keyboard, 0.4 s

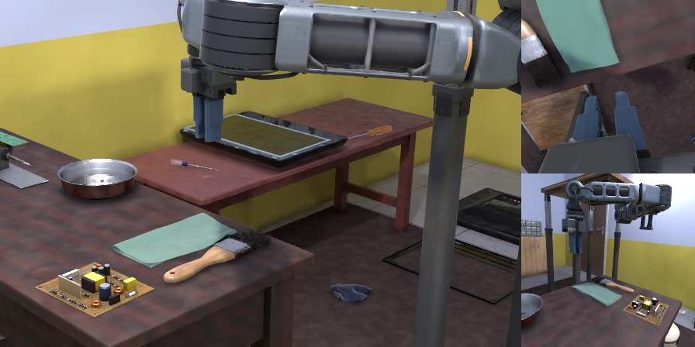R -81 440 1430, 0 100 0, -64 0 77, 18. Camera 1355, 1 34 94, 100 -2 0

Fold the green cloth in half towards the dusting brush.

> d4 r3 w10 q2
